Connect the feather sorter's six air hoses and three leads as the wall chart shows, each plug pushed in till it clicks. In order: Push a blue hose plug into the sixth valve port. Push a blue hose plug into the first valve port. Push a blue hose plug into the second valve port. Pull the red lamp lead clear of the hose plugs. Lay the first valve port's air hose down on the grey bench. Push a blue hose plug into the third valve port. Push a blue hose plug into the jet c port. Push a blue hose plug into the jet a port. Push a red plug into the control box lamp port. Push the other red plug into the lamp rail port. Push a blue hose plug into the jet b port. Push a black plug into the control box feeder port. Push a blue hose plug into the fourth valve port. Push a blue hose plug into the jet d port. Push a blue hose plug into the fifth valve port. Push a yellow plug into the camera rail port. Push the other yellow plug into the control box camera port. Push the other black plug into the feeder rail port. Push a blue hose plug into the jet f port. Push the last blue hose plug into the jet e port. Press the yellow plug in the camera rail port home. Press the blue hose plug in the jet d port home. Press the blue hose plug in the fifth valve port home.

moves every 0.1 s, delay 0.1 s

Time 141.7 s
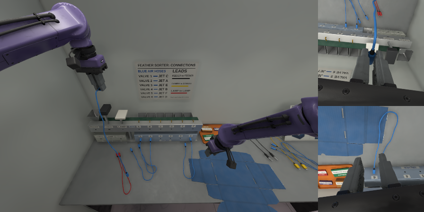C538 R572639319496599516402499480030e580516262 L442556345501600506400501508013e412523264 E500538

L542498504503506499500e517497508
L541500503503506500500
L540500504503506499500
L539500505504506499500
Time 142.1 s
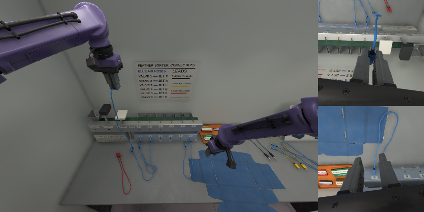C538 R572639319496599516402499480030e580516262 L457556347502599510401500516013e419522267 E500538

L540499505504506499500
L542499504504506499500e520501509
L543500503504506499500
L542499504504505499500
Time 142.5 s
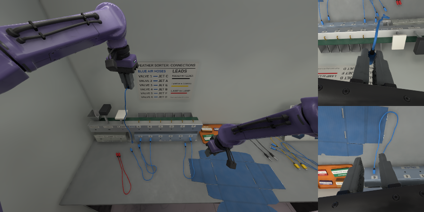C538 R572639319496599516402500480030e580516263 L472555349504599514403500523013e426522270 E500538

L541499505504506499500
L541499506504506498500
L541500505504506498500
L542500504504506498500
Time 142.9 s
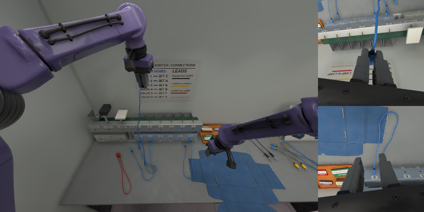C538 R572639319496599516402500480030e580516262 L487555351506598518405500530013e435522273 E500538

L542500503505506498500e523506507
L542500503505506498500
L542500504505506498500
L542500504505506498500
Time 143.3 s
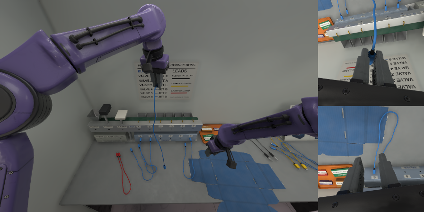C538 R572639319496599516402500480030e580516262 L502555352510597523407500537013e444524275 E500538

L541500504505506497500
L535501504504505498500
L528500504503504498500
L521501503503503499500
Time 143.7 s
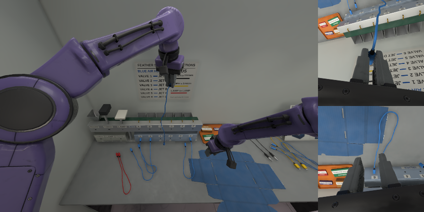C538 R572639319496599516402499480030e580516262 L516555354514595527410500544013e454527277 E500538

L514501502
L507500501501501499500
L502499500
hold
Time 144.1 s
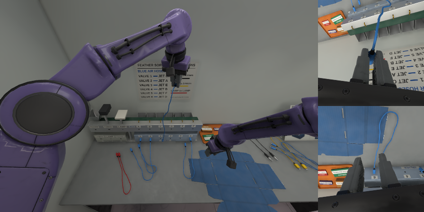C538 R572639319496599516402499480030e580516262 L521555355515594529411500546013e460530278 E500538

hold
hold
hold
hold
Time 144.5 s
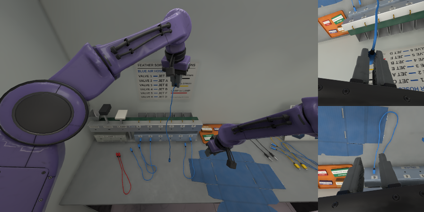C538 R572639319496599516402499480030e580516262 L522555355516594529411501546013e459530278 E500538

hold
hold
hold
hold
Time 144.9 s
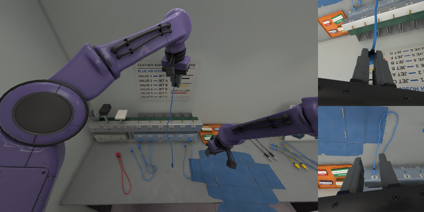C538 R572639319496599516402499480030e580516262 L522555355516594529411501546013e459530278 E500538

hold
hold
hold
hold
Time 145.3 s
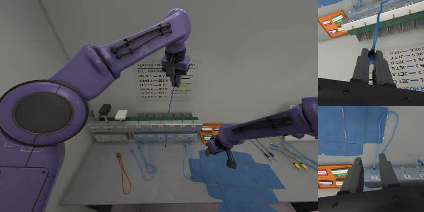C538 R572639319496599516402499480030e580516262 L522555355516594529411501546013e459530278 E500538

hold
hold
hold
hold
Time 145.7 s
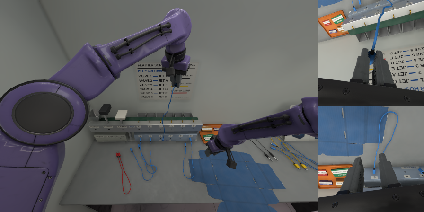C538 R572639319496599516402499480030e580516262 L522555355516594529411501546013e459530278 E500538

hold
hold
hold
hold
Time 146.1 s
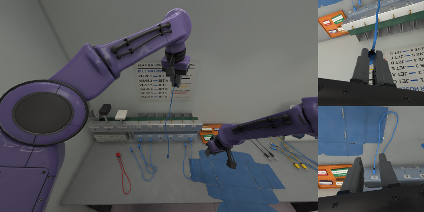C538 R572639319496599516402499480030e580516262 L522555355516594529411501546013e459530278 E500538

hold
hold
hold
hold
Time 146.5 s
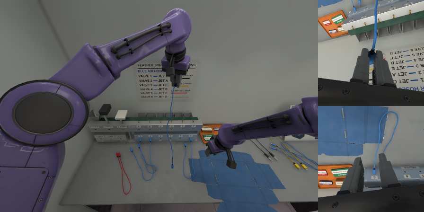C538 R572639319496599516402499480030e580516262 L522555355516594529411501546013e459530278 E500538

hold
hold
hold
hold
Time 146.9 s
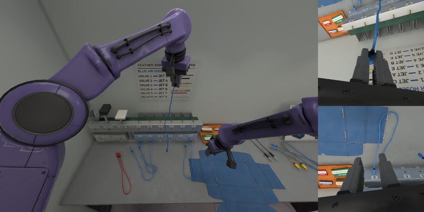C538 R572639319496599516402499480030e580516262 L522555355516594529411501546013e459530278 E500538

hold
hold
hold
hold
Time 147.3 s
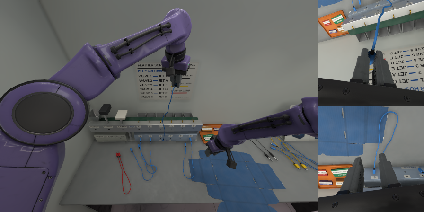C538 R572639319496599516402499480030e580516262 L522555355516594529411501546013e459530278 E500538

hold
hold
hold
hold
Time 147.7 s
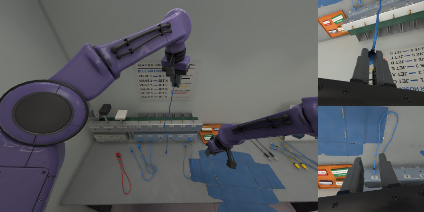C538 R572639319496599516402499480030e580516262 L522555355516594529411501546013e459530278 E500538

hold
hold
hold
L500503500
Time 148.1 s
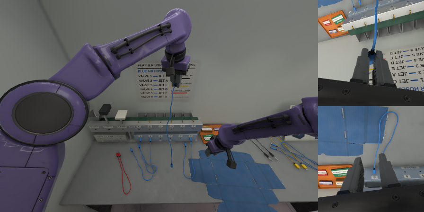C538 R572639319496599516402499480030e580516262 L522555355516594529411501546013e459530278 E500538

L500506500
L500511500501500500500
L499513500
L500517500
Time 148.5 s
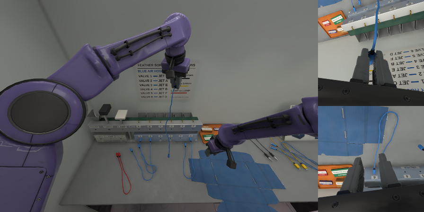C538 R572639319496599516402499480030e580516262 L522558355516594529411500546013e458529278 E500538

L500518499e492500503
L501520498
L501519496499500501500
L500517492499498501500
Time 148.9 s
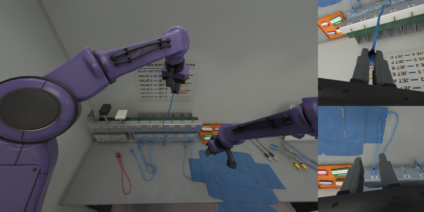C538 R572639319496599516402499480030e580516262 L522565354516594530411500546013e455529278 E500538

L499514488498497501500
L499512485498497501500
L499512483498497501500
L500512484498497501500
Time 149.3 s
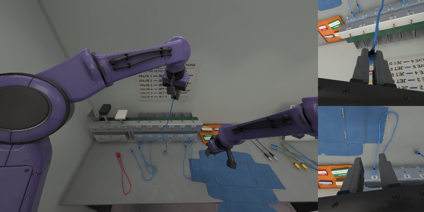C538 R572639319496599516402499480030e580516262 L522570350513595528410500543013e453527277 E500538

L499512485497497501500
L499513486497497501500
L499514485497497501500
L500515484497497501500e496496498
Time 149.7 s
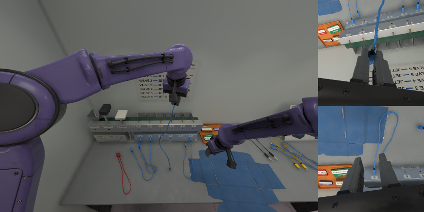C538 R572639319496599516402499480030e580516262 L522575345511596526408500539013e452525275 E500538

L500514484497497501500
L500514484497497501500
L499514485497497501500
L500514486497497501500
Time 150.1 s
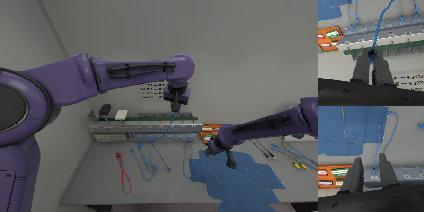C538 R572639319496599516402499480030e580516263 L522581339509597523407500536013e451523274 E500538

L499514486497498502500
L500515486496498502500
L500514486496497501500
L500512487497497501500
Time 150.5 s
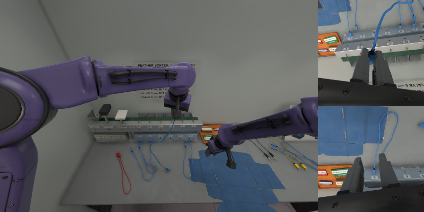C538 R572639319496599516402499480030e580516263 L522586334506598519406500533013e451523272 E500538

L499509489497498501500
L499507491
L500506493498499500500
hold
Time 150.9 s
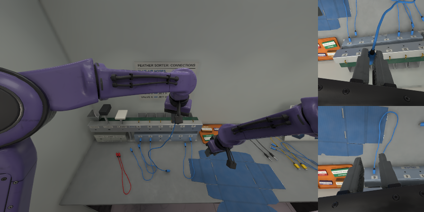C538 R572639319496599516402499480030e580516263 L522590330505599516405500531013e451522272 E500538

hold
hold
hold
hold
